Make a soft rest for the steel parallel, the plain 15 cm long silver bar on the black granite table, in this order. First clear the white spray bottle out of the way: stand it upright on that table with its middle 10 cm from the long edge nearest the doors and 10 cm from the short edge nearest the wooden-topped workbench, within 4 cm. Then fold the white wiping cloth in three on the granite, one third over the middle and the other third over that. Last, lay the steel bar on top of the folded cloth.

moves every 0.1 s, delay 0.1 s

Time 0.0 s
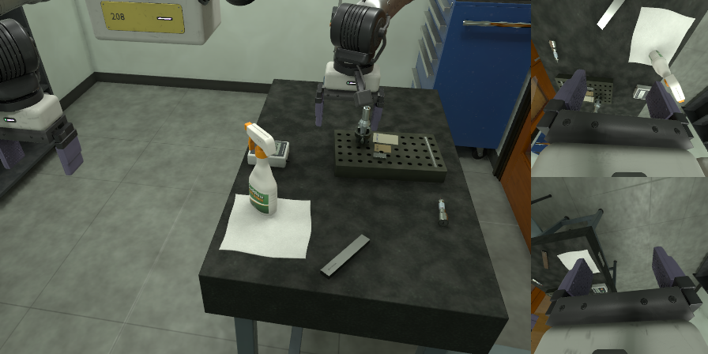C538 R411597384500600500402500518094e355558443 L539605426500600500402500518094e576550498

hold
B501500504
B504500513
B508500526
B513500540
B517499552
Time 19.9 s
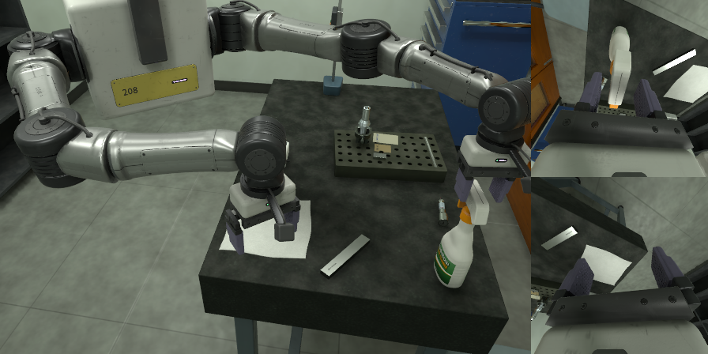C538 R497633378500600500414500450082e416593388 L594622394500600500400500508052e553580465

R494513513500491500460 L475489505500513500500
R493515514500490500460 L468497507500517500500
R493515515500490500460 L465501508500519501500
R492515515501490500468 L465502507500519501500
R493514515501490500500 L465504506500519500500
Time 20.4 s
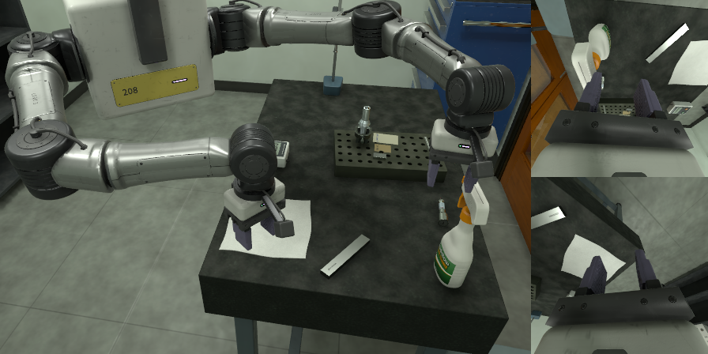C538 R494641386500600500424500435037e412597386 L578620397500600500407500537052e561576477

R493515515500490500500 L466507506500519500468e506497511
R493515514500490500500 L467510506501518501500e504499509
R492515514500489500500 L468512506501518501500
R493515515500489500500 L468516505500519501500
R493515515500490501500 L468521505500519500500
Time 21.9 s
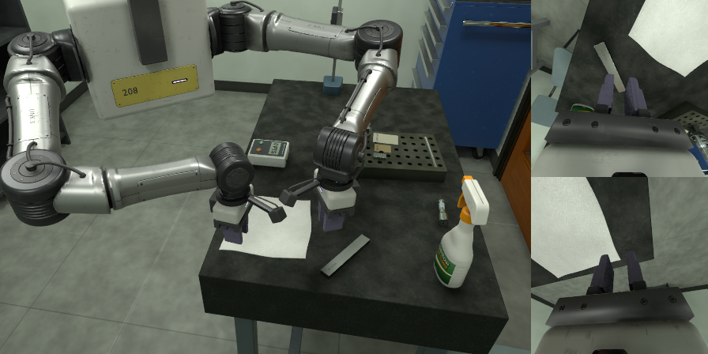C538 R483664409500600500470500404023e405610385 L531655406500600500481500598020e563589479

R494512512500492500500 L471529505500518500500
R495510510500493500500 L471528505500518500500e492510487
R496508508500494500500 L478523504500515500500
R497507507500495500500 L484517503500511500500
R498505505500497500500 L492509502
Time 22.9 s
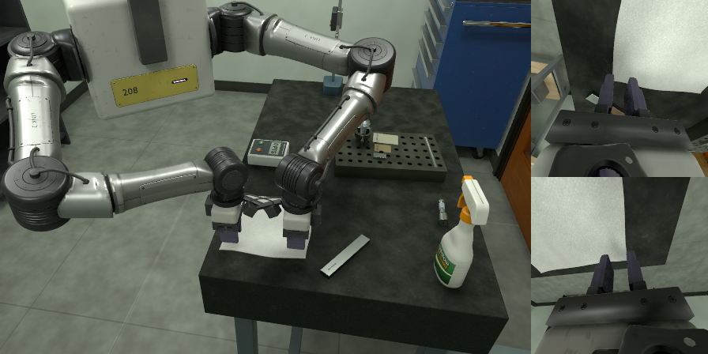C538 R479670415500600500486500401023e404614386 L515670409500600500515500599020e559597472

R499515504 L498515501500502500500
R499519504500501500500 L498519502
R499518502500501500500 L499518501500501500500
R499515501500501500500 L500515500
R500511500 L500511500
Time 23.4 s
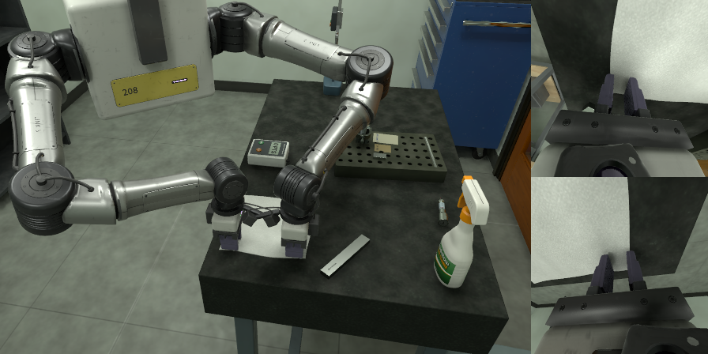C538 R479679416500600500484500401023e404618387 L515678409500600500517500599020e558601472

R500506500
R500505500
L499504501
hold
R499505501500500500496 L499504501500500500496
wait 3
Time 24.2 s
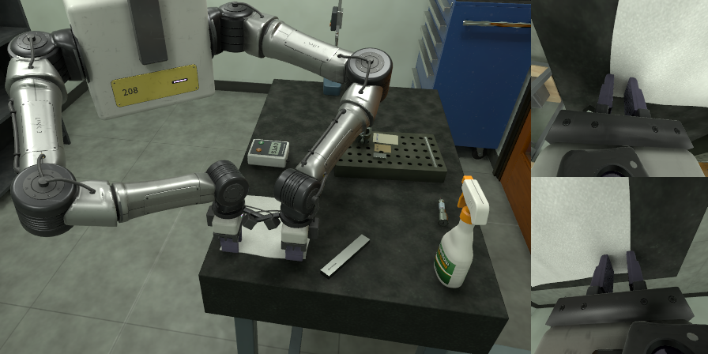C538 R479680416500600500484500401022e404619388 L515680409500600500517500599019e558602471

R499504501500500500496 L499503502501500500496
hold
R499504501500500500497 L499503502500500500497
hold
hold
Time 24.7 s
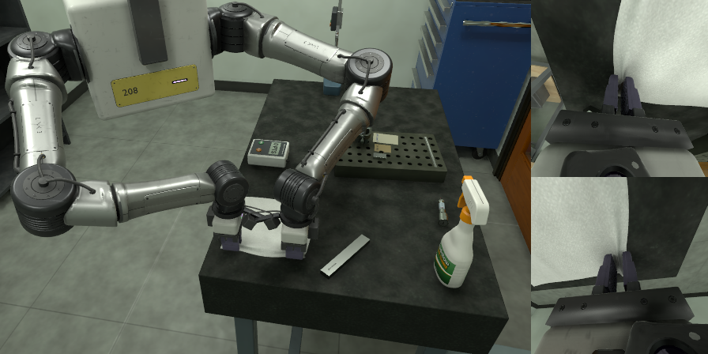C538 R479680416500600500484500401013e404619388 L515680409500600500517500599009e558602471

R499504501500500500497 L500503502501500500497
R499504501500500500497
R499504501500500500497 L499503502500500500497
hold
hold
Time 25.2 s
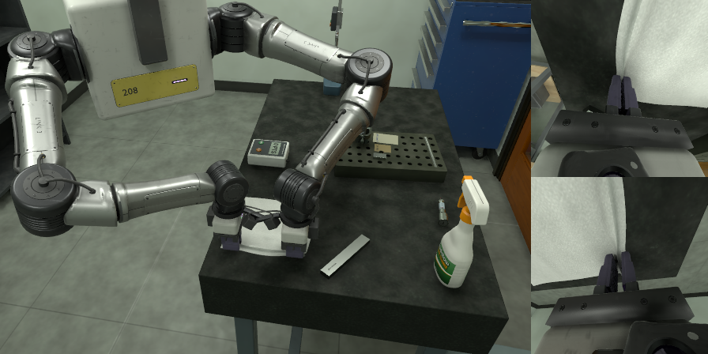C538 R479680416500600500483500401010e404619388 L515680409500600500517500599002e558602471

hold
R499504501500500500497
L499503502501500500506
hold
R499501502 L499500502
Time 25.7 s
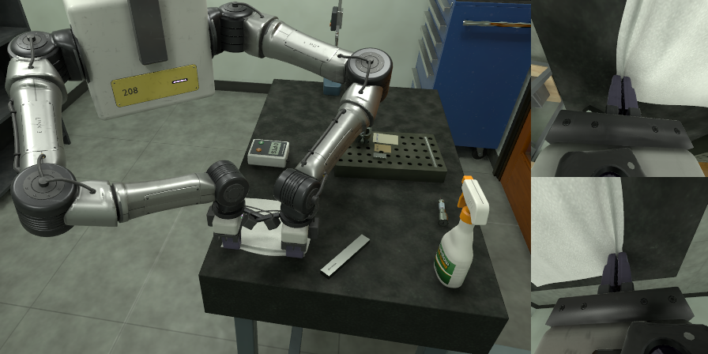C538 R479680416500600500483500401002e404619388 L515680409500600500517500599002e558602471

R499497502 L500496503
R499492504500500500506 L500491504
R500489504 L501489503
R501492502 L501492502
hold
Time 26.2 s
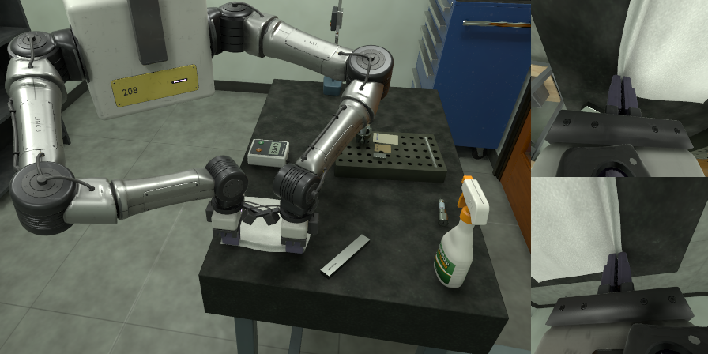C538 R479677418500600500483500401002e404617387 L515677410500600500517500599002e559601472

hold
hold
hold
hold
R501495506494500501500 L501494507493500501500
R502490512488500502500 L502487514487500502500
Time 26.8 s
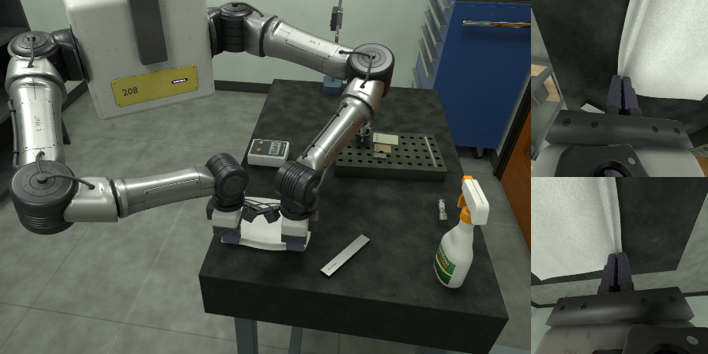C538 R479676418500600500483500401002e404617387 L515676411500600500517500599002e559600473

R504488518485500502500 L505485519485500503500
R504490518484500503500 L505488520484500503500e519495539
R503494516484500503500 L503493519484500503500
R502497516484500503500 L502497519484500503500
R502501516484500503500 L503502518484500503500
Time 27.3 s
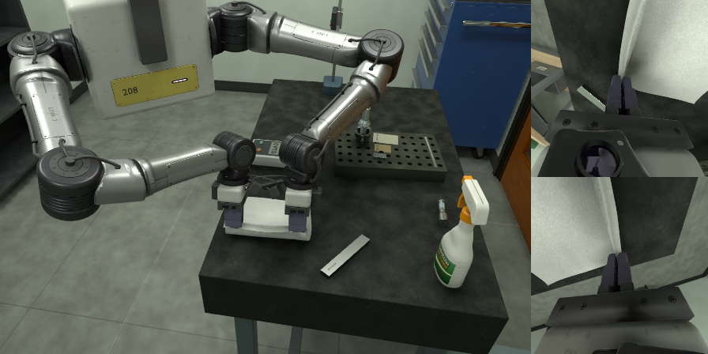C538 R481671425496596474484474405002e417611391 L517670419496596474516527595002e568598491

R503504516485500503500e531494518 L503506518484500503500
R503507514485500503500e532491520 L502510516484500503500
R502508512485500503500e529493520 L502512514485500502500
R501509510487500502500 L502512511487500502500
R501509508489500502521 L501510509490501502521
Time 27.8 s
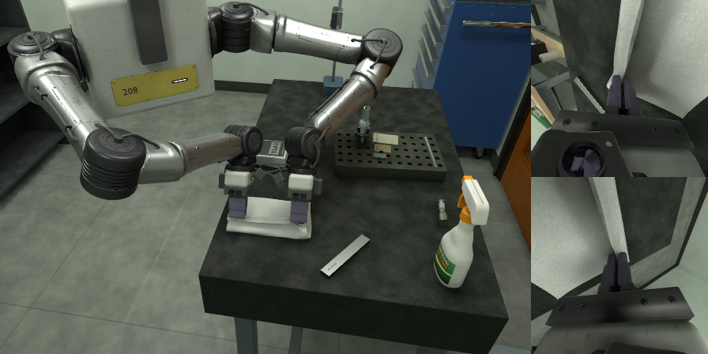C538 R482674433491585448486447416002e433608401 L518673428491585447514553583002e572605510

R501506504493500501500 L501506504494500501500
hold
L500500499
hold
R500500501
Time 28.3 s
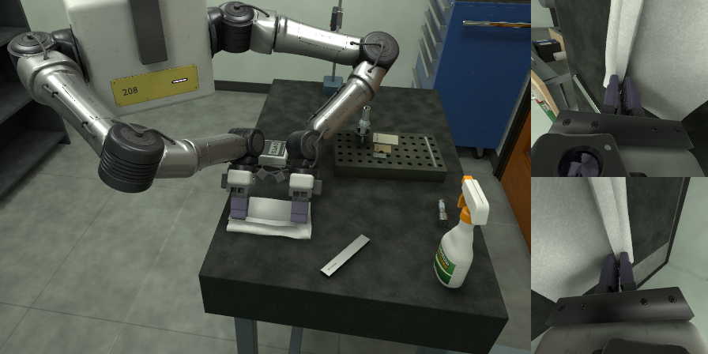C538 R482676435490579439487438422016e438609405 L518676431490579439513562578018e572608516

hold
hold
R500499501 L500499500501500500497
R501493506503500500500 L501493506503500500500
R502487512508500499500 L503488512507500499500
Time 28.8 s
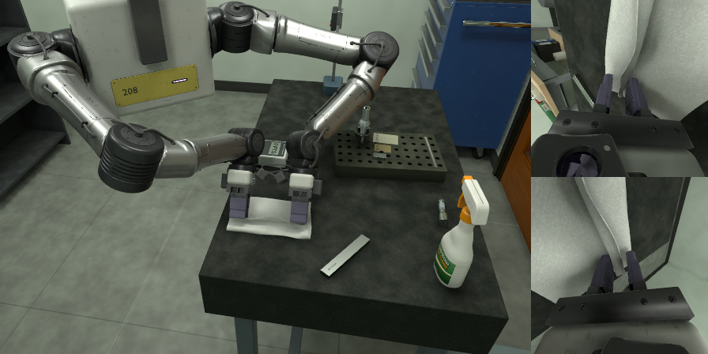C538 R482676436490579439487438422023e438609405 L518676431490579440513561578023e572608516

R503489515512500498500 L504489515512500498500
R502495515515500497500 L504494514515501497500
R502498515516500497500 L503498514516501497500
R502499516517500497500 L503499515517500497500
R503499517517500497500 L504498516517500497500
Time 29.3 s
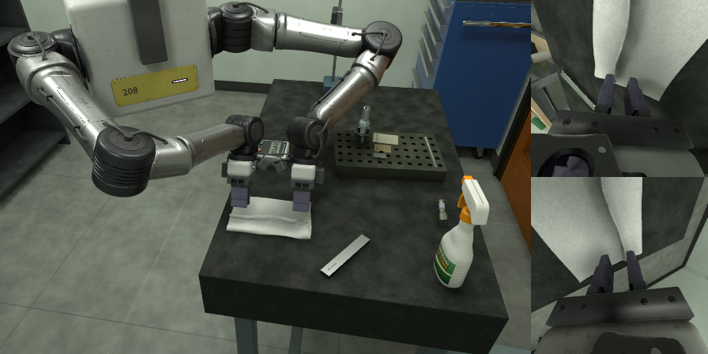C538 R483672443493591458485457411023e435610402 L520672438493590458515543589020e573601516

R503498517516500498500 L504498516517500497500
R503498517516500498500 L504498515517500498500
R503498517517500497500 L504498515517500498500e499489487
R502498515516500497500 L504498514516500497500e500491489
R502498513513500498500 L504498513513500497500e499494491
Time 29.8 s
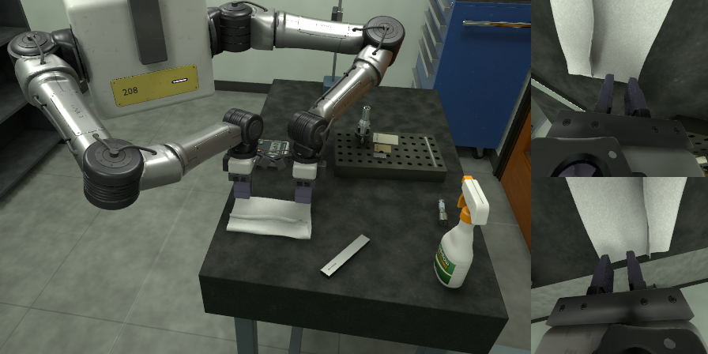C538 R485670453498600491484490402023e428617399 L522670447498599490517510598020e573596509

R501499508508500499500 L502499508508500499500
R501500503
L500500500
hold
R500502500 L499501500
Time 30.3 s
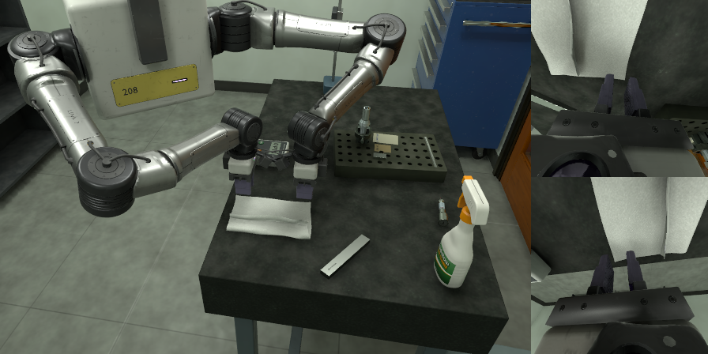C538 R486670456500600500483500401023e427618399 L523670450500600500517500599020e573595508

R499509500 L497508500
R499516500e497512503 L495516499
R498519500 L494519499
R498518501 L496518499
R500514500 L498515500
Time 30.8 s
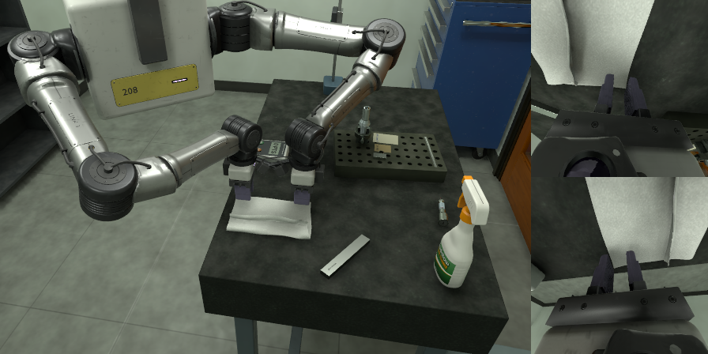C538 R485676456500600500483500401023e426622400 L522675450500600500517500599020e572598506

R500511500 L500512500
R500506500 L500506500
hold
hold
R500504500500500500496 L500503501500500500496
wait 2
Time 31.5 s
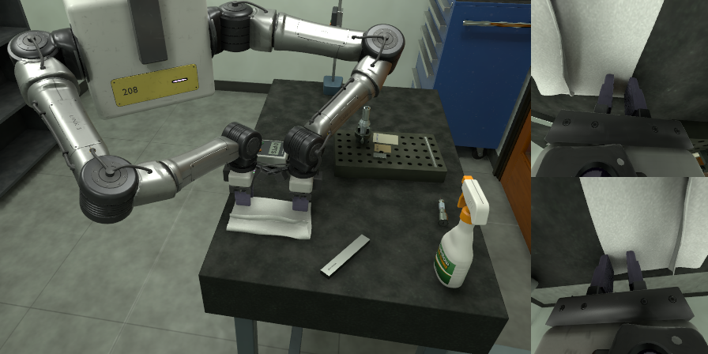C538 R485680456500600500484500401023e425624401 L521680449500600500517500599020e572600504

hold
hold
R499504500500500500496 L500503501501500500496
hold
R499504500500500500497 L499503501500500500497
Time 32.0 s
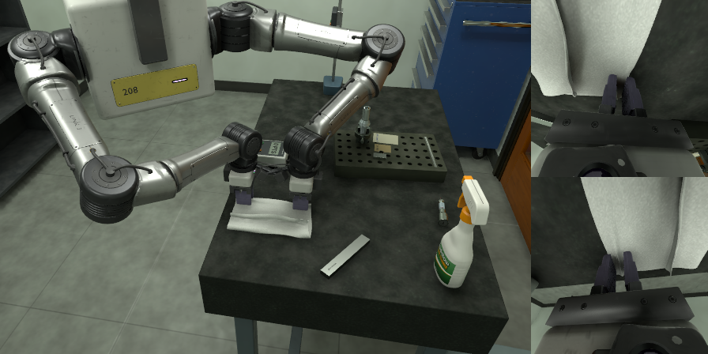C538 R485680456500600500484500401016e425624401 L521680449500600500517500599013e572600504

hold
hold
R499504501499500500497 L499504501501500500497
R499504501500500500497
R498504501500501500497 L500503502500500500497
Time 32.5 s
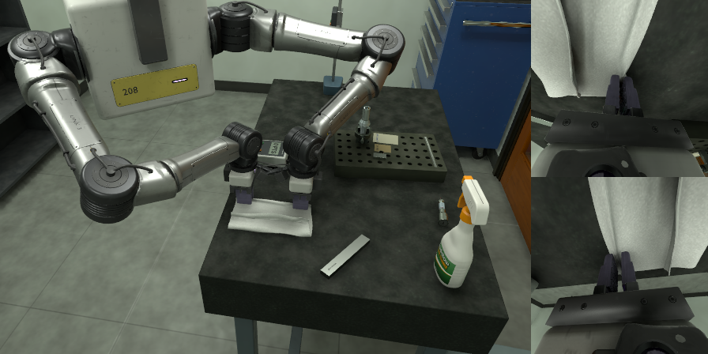C538 R485680456500600500484500401010e426624401 L521680449500600500517500599006e572600504

hold
R498504500500500500500
hold
hold
R499504501500500500497 L500504502501500500506
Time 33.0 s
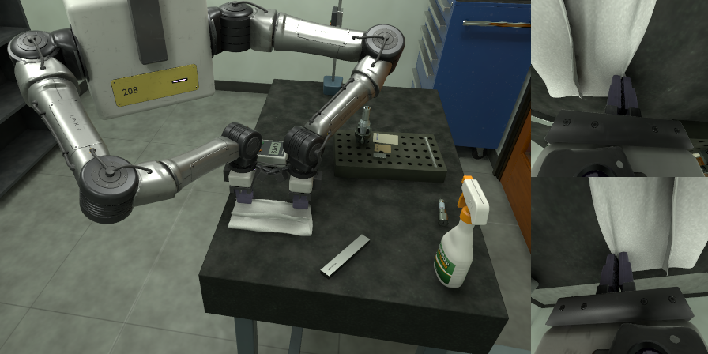C538 R485680456500600500483500401005e425624401 L521680449500600499517501599002e572600504

hold
hold
R498502501 L500501502
R498499501 L500498501
R499494499500500500506 L500494499
R499490497 L499489497
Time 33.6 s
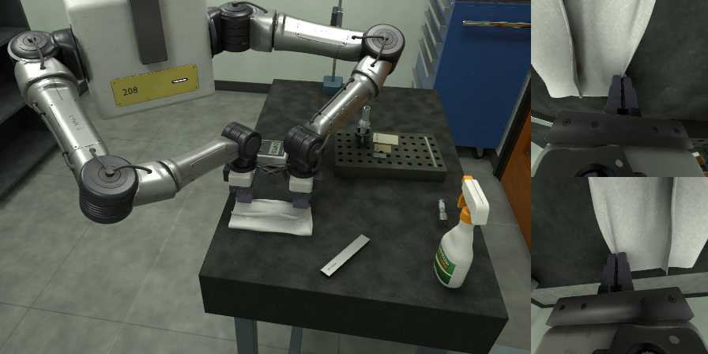C538 R485679456500600500484500401002e425623400 L521679450500600500517500599003e572599504

R499491496 L500490496
R499495498
hold
hold
hold
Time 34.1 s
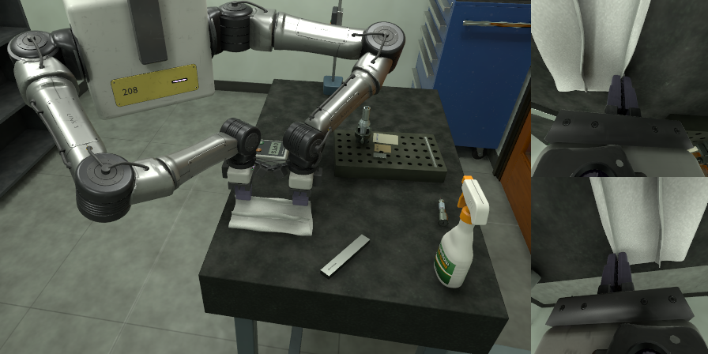C538 R485676455501600500484500401002e425622399 L521676448500600500517500599003e572598504

R500501500
hold
L500500500
R500500500
hold
R499496496503500500500 L500496496503500499500
R498489490509500499500 L499488489508500498500
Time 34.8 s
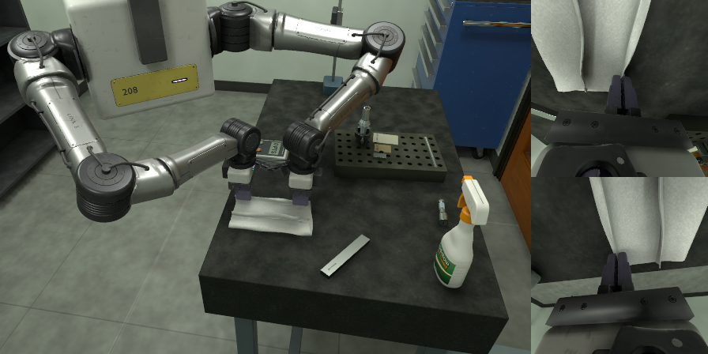C538 R485676454500600502484502401002e424622399 L521675448500600502517498599003e572598503

R497484483513500498500 L497482481512500498500
R496484480515500497500 L496481478515500498500
R497488481516500497500 L496486478517500497500
R496494481517500498500 L497492478517500497500
R496499481516500498500 L497498478517500497500e479499457
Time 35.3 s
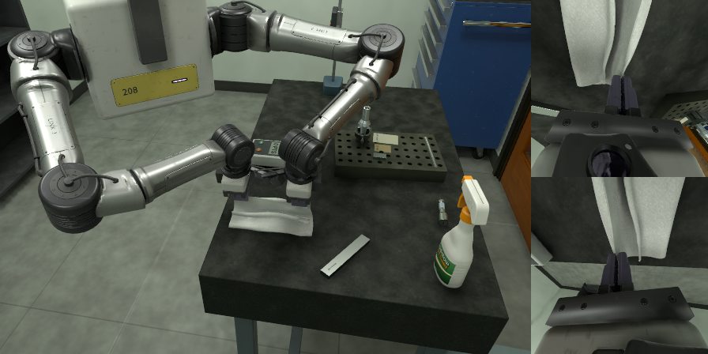C538 R483669446505597525484526405002e413622392 L519668439504597526516474595002e567594488

R497504481516501497500 L496504479517500497500e476502457
R497508483516500497500 L497509480516500496500
R496511484516500498500 L497512482515500497500
R497511487514500498500 L497513486514500498500
R498511490512500498500 L498512489511500498500
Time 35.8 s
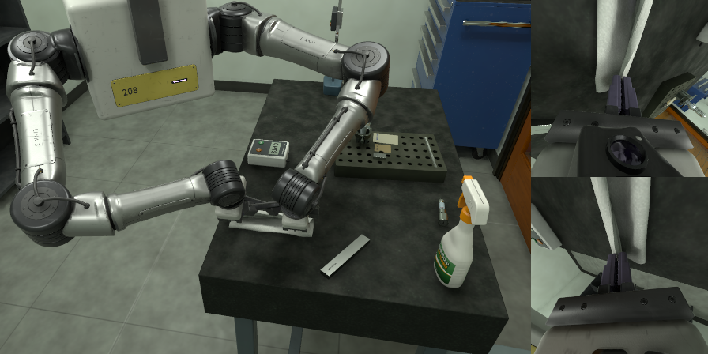C538 R482672436509585553486553417002e400630391 L517671428508584553514446583002e555597467

R499508494508500499526 L499508493507501498526
R500504498504500499500 L500504497
hold
L501500500500500500500
L500500500
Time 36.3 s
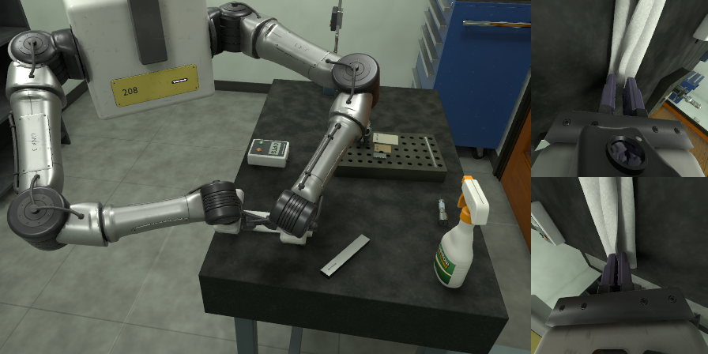C538 R481674434511579561487562422005e396634392 L517674425510579561514439578020e549601460

hold
hold
R500500500
R499495496498500501500 L500495496498500500500
R498485489494500502500 L498485489494500501500
